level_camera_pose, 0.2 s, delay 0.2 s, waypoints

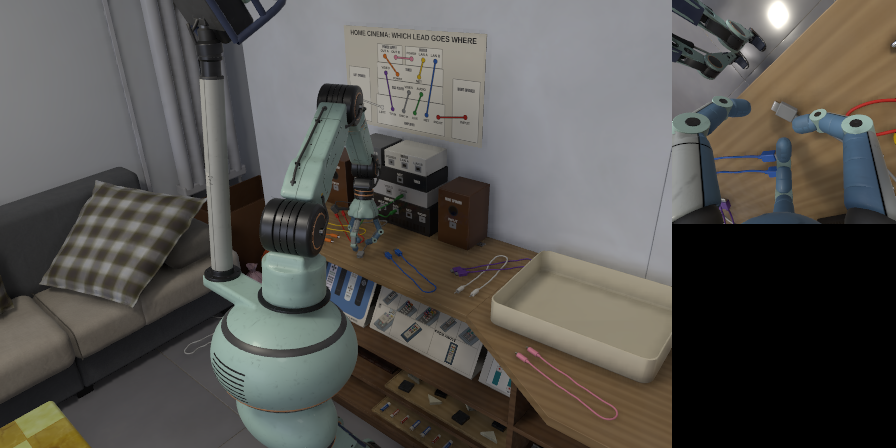R 17 883 1581, -10 97 -22, 41 24 88, 42, tips 0 -49 142, 16 10 133, -16 9 133. Base. Camera 923, -3 45 89, 100 7 0
R504721645490597478541524588042t500500500i500500500m500500500 B500500500

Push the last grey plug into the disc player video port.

R504722646491597478537524589041t500502498
